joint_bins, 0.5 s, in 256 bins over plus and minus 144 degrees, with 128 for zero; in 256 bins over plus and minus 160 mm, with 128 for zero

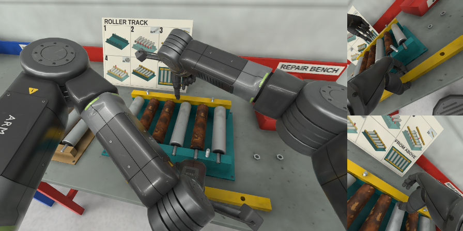R joints 102 -6 -84 58 55 -81 66, 636 104 98, -1 0 -100, 100 -3 -1, 45, tips 15 17 124, 24 77 125, 6 77 125, -10 40 66, -21 39 60. L joints 112 12 -109 139 56 -93 129, 332 13 9, 0 0 -100, -100 3 0, 20, tips 15 -29 124, 23 -64 125, 6 -64 125, -10 -43 56, -22 -41 51. Torso joints 181. Base. Camera 163 19 456, 69 16 -71, 20 -98 -3

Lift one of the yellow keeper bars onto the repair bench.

128 128 128 128 128 128 128 119 128 128 128 128 128 128 128 128 128 128 128 128 128 128 128 128 128 128 128 128 128 128 18 126 150 137 130 116 132 128 118 132 128 128 128 128 128 128 128 128 128 128
